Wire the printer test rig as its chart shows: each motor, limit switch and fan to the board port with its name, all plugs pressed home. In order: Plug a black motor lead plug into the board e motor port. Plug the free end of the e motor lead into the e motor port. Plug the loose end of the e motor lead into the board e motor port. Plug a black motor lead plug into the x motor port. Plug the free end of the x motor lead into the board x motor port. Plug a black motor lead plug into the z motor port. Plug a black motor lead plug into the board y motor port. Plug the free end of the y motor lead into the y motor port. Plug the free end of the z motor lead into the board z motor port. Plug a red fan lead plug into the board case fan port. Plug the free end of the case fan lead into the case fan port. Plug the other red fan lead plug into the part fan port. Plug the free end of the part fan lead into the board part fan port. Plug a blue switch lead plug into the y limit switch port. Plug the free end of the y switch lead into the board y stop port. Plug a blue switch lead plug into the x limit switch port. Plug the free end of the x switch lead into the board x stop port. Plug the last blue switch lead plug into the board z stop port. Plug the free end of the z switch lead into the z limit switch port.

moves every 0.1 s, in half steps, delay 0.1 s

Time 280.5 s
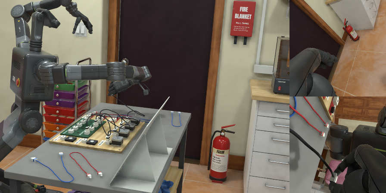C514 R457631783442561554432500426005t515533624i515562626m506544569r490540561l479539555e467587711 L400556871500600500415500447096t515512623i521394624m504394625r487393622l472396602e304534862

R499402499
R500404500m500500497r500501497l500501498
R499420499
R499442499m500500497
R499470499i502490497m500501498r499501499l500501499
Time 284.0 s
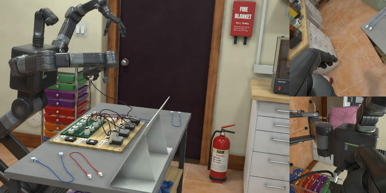C514 R432606753495561579400500494006t515533624i515562626m507545563r490543556l478541551e388575696 L451556856500600500402500521096t515512623i521394624m504394625r487393622l472396602e377534916

R497498497499500499500
R496500487492498491500
R493504473483494483500
R494504459474490473500
R495502446465486464500
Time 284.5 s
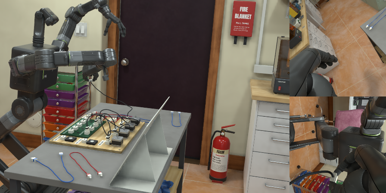C514 R432607749498567574401507491006t515533624i515562626m507545563r490543556l478541551e386574695 L451556856500600500402500521096t515512623i521394624m504394625r487393622l472396602e377534916

R498498438458484454500t501511497i502490497e458458485
R500494431456480448500t501513496i502488496e449456482
R503486428454478444500t501515495i502486495e444462479
R507478427458478443500t502516495i502484495e441474476
R510470427461478443500t502518494i502483494e434484472
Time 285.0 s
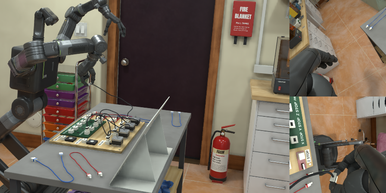C514 R433607731522585547415540467005t514533624i516562625m507545563r490543556l478541551e376565691 L451556856500600500402500521096t515512623i521394624m504394625r487393622l472396602e377533916

R510466432467478449500t502519494i503482494e438492474
R508462442474480456500e444498476
R506468455482486467500e458502482
R505478473489492480500
R502488490t502516494i502483494
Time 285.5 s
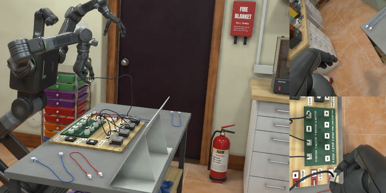C514 R436599716548581534441558444005t514534624i516562626m507545563r490543556l478541551e361563684 L451556856500600500402500521096t515512623i521394624m504394625r487393622l472396602e377534916

Rt502510497i502488497m500501499l500501500
Rt501508498i501491498
hold
hold
Ri501491497m500500501
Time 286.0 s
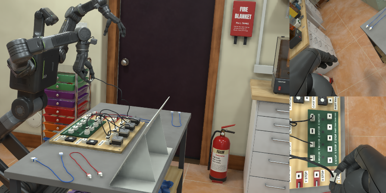C514 R437598716549581533442558443006t515533624i515563626m507546562r490543556l478542551e360563684 L451556856500600500402500521096t515512623i521394624m504394625r487393622l472396602e377533916

hold
hold
hold
hold
hold
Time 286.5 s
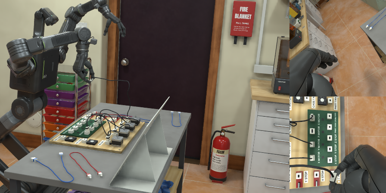C514 R436598716549581533442558443006t515533625i515562626m507545563r490543556l478542551e360563684 L451556856500600500402500521096t515512623i521394624m504394625r487393622l472396602e377533916

hold
hold
hold
hold
R513498485
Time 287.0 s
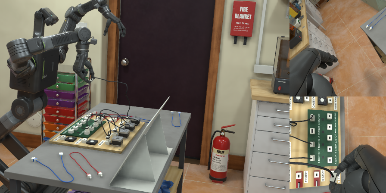C514 R436598716549581533442558443006t515533625i515562626m507545563r490543556l478542551e360563684 L451556856500600500402500521096t515512623i521394624m504394625r487393622l472396602e377533916

R530498465499500499500
R552500439494498497500
R566502419490496496500t502510497i502490497
R562502406482492493500t502512496i502488496
R540502412472488488500t502514496i502487496
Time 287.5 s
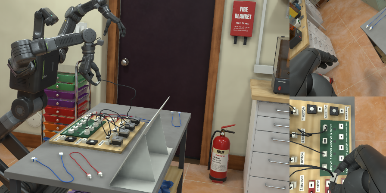C514 R448599702550581530445557439006t515533624i515562626m507545563r490543556l478542551e364564685 L451556856500600500402500521096t515512623i521394624m504394625r487393622l472396602e377533916

R484504438459484484500t501515495i502485495e455508479
R433508465449482482500t502517494i503483494e416518465
R401506481447480482500t502519493i503481493e397532460
R398510484446480488500e404546465
R418520485444480491500e425548475
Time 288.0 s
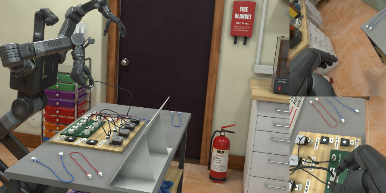C514 R440601689556582510460537416005t515534624i516562625m507546563r490543556l478542551e352568680 L451556856500600500402500521096t515512623i521394624m504394625r487393622l472396602e377534916

R448536486442480495500t502518494e445544481
R489566486456484498500
R522594482472490500500
R541614477
R548612475
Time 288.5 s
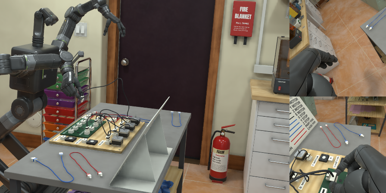C514 R431616683561578485476500403005t515534624i515562625m507546563r490543556l478542551e341579676 L451556856500600500402500521096t515512623i521394624m504394625r487393622l472396602e377534916

R543602478500500500500
R536588482
R526562486
R517536492
R507516496
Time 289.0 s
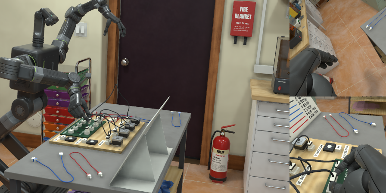C514 R441638678561578485476500403005t515534624i515562625m507546563r490543556l478542551e350583676 L451556856500600500402500521096t515512623i521394624m504394625r487393622l472396602e377534916

Rt501513496i502487496
Rt500508498i501491498m500500499
hold
hold
Rt501509497
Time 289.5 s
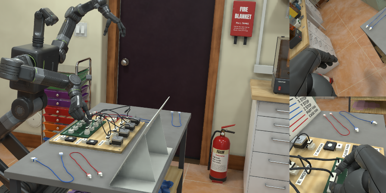C514 R441640678561578485476500403006t514533624i515563626m507545562r490543556l478542551e351583676 L451556856500600500402500521096t515512623i521394624m504394625r487393622l472396602e377534916

hold
R501496501
hold
R501498501
hold
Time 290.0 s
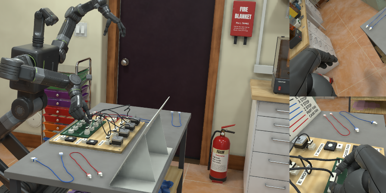C514 R441640678561578485476500403006t514533624i515563626m507545562r490543556l478542551e351583676 L451556856500600500402500521096t515512623i521394624m504394625r487393622l472396602e377534916

hold
hold
hold
hold
R504500507499502496500
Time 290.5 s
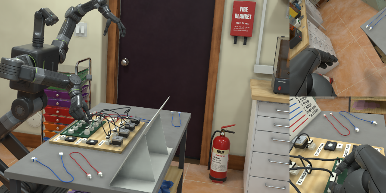C514 R441640678561578485476500403006t514533624i515563626m507545562r490543556l478542551e351583676 L451556856500600500402500521096t515512623i521394624m504394625r487393622l472396602e377534916

R507502513497504491500
R507504513496506490500
R503506509497506491500
hold
hold
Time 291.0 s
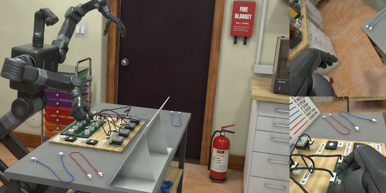C514 R443641680565574481472500404006t514533624i515563626m507545562r490543556l478542551e355584677 L451556856500600500402500521096t515512623i521394624m504394625r487393622l472396602e377534916

hold
R499502499500502500500
R499506499
R500510500499502499500
R500510500
hold
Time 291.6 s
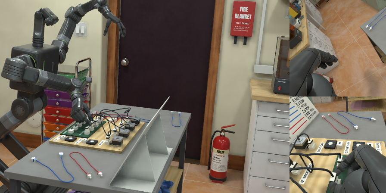C514 R443643680565573480471500404006t514533624i515563626m507545562r490543556l478542551e355584677 L451556856500600500402500521096t515512623i521394624m504394625r487393622l472396602e377534916

Rt502509498i502490497m500500501
Rt501511497i502488496
Rt501513496i502486495
Rt501516495i502485495
Rt502517494i503484494
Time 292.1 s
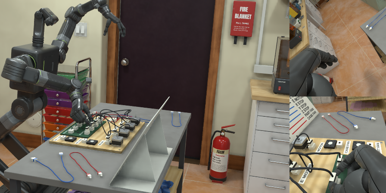C514 R443643680565573480471499404006t515533624i515562625m507545563r490543556l478542551e356585677 L451556856500600500402500521096t515512623i521394624m504394625r487393622l472396602e377534916

Rt502521492i504480492
R497506500499496493500t504533485i506469485m500499501r500500501l501499501
R494510500496494484500t505538481i507463480
R493514501496494487500r499500500
R496516501497498494500m500500499r500500499l500500499
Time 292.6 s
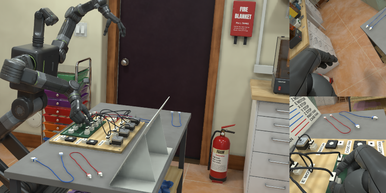C514 R442644680571568480473499404004t516534624i516561625m507544564r490543557l478541552e354586676 L451556856500600500402500521096t515512623i521394624m504394625r487393622l472396602e377534916

R500520500
R500522500
hold
R500514500
R500510500
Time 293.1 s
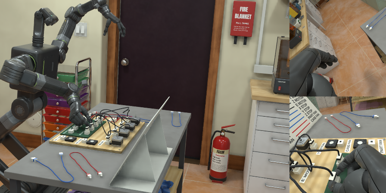C514 R442645680572566480474499404004t517534624i516561625m507545563r490543556l478541551e354587676 L451556856500600500402500521096t515512623i521394624m504394625r487393622l472396602e377534916

R500506500
R500504500t502537481
R500500500
hold
hold
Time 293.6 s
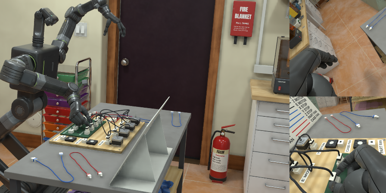C514 R442645680572567480474499403004t516534624i515561625m507545563r490543556l478541551e353587676 L451556856500600500402500521096t515512623i521394624m504394625r487393622l472396602e377534916

hold
R500500500t502527488i505472488
R500498500500500500500t500508498i501491498
Rt500499500i500501500
R497494500t500499500i499501500
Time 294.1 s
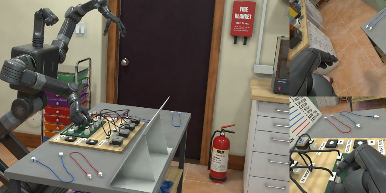C514 R442645680571567480474499403005t515534624i516562626m507545563r490543556l478541551e353587676 L451556856500600500402500521096t515512623i521394624m504394625r487393622l472396602e377534916

R489480505t500498500i500501500
R476458512t500498500i500502500
R459422523t500493499i500506499m500500502r500499502l500499501
R444394529t500493500m500499505r500498504l500499503
R437378533500500503500i500504500m500499508r500499503l501498506
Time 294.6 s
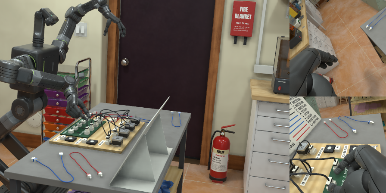C514 R436634683572567480474499404013t515528624i515567625m507544563r490542557l478541551e348586675 L451556856500600500402500521096t515512623i521394624m504394625r487393622l472396602e377534916

R444382532498496510500m500499507r500499506
R463400525495486532500m499500506r500499505l501500503e482466504
R486422517492474555500m499499503r500500504l500500502
R507444510486460561500m500500502r500500502l500500502
R523460506484448558500m500501502r500500502
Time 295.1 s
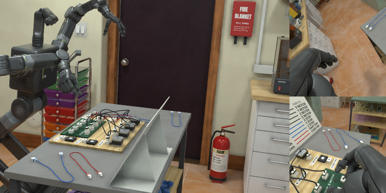C514 R426610689554583485487490401017t515524624i515570626m506543573r490541564l478540557e340580675 L451556856500600500402500521096t515512623i521394624m504394625r487393622l472396602e377533916

R535470502479438545500l500500502
R548472501480434534500
R558470500477430522500r500500501
R568466501477430514500
R574462501476430504500l501500500
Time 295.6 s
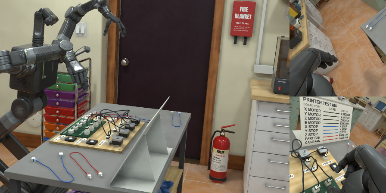C514 R436603689531595491546477414018t515524624i515570626m506544574r490541566l478539559e342576676 L451556856500600500402500521096t515512623i521394624m504394625r487393622l472396602e377533916

R576462501476434495500e501496501
R561470502479448490500
R541478502483466488500
R520488500492484491500
hold
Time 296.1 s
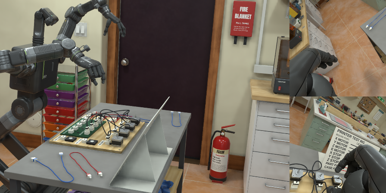C514 R451595690537592490576463446018t515524624i515570626m506544574r490541566l479539559e342575676 L451556856500600500402500521096t515512623i521394624m504394625r487393622l472396602e377534916

R501498501
R500500503
hold
hold
hold
R500500503
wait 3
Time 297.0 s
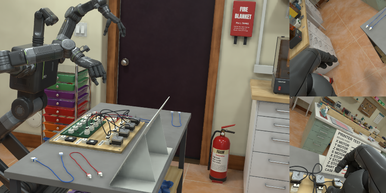C514 R451595690539592490576462447018t515524624i515570626m506544574r490541566l479539559e342576676 L451556856500600500402500521096t515512623i521394624m504394625r487393622l472396602e377534916

B503503500
B510512499
B520525498
B529536498
B534542498
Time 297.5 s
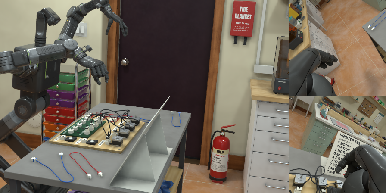C514 R454595692539591490576462447018t515524624i515570626m506544574r490541566l479539559e347576680 L454555858501600501402501522096t515512623i521394624m504394625r487393622l472396602e382534920

B535543498
R499500496 B531538498
B523528498
B512514499
hold
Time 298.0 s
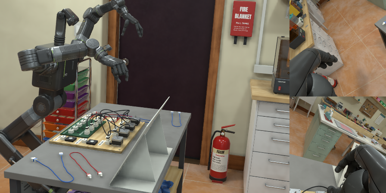C514 R477596710538592489576462447018t515524624i515570626m506544574r490541566l479539559e366576696 L479557876500600499403500522096t515512623i521394624m504394625r487393622l472396602e403534935

hold
hold
hold
hold
hold
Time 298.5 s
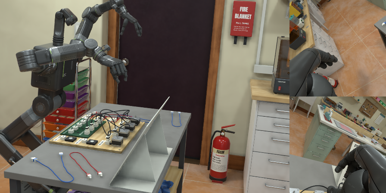C514 R475595708539592490575462446018t515524624i515570626m506544574r490541566l479539559e366576696 L477556874500600500402500522096t515512623i521394624m504394625r487393622l472396602e403533936

hold
hold
R513506510504510499500i500498500
R534516523507520499500t500502500i500497500
R563528542511534497500t501510498i501490497m500500498r500500498l500500499
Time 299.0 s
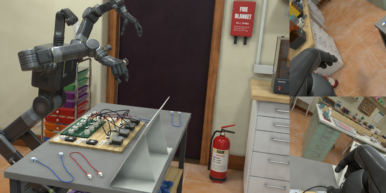C514 R477597710539592490573463443017t515524624i515569626m506544574r490541566l479539559e368575697 L477556875500600500402500522096t515512623i521394624m504394625r487393622l472396602e404534936

R584538555517546495500t500501500i500498499m500499500r500499500l500499500
R591542562518556493500t500507498i500492498m500500499r500500499l500500499
R590542561521560493500t499497501i499504501m500500501r500500501l500500501
R580534554523562492500t500503500i500498500l500501500
R570532546523566492500t500496501i500505501l500500501
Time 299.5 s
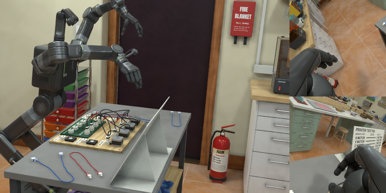C514 R498606723538592488539472412009t515530623i516563624m506544573r490540565l479539559e398566709 L478556875500600500402500522096t515512623i521394624m504394625r487393622l472396602e404534936

R557528539523570489500e610504597
R548528532524574488500i499503501e596514596
R535532522524576488500e579528588
R527544510526572489500
R526572495519552490500
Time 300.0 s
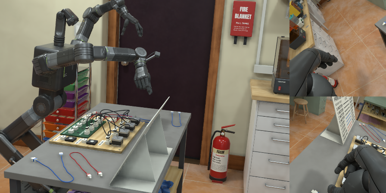C514 R511615731537592483477492403014t515527624i515567625m506544574r490540566l479539560e425569732 L478556875500600500402500522096t515512623i521394624m504394625r487393622l472396602e404534936

R526602483511532495500
R523612478506514497500
R520598478501504499500
R513572482
R506542489
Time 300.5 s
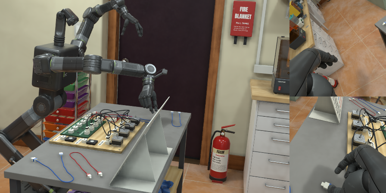C514 R518640727536592483457500410014t515527624i515567625m506544574r490540566l479539560e435585742 L478556875500600500402500522096t515512623i521394624m504394625r487393622l472396602e403534936

R501516496
hold
hold
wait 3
R496498499
R494496497
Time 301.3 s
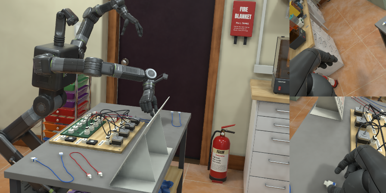C514 R519644727536592483458500409014t515527624i515567625m506544574r490540566l479539560e436588743 L478556875500600500402500522096t515512623i521394624m504394625r487393622l472396602e403534936

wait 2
R499498499
hold
R499506499
R499520501
R499532501
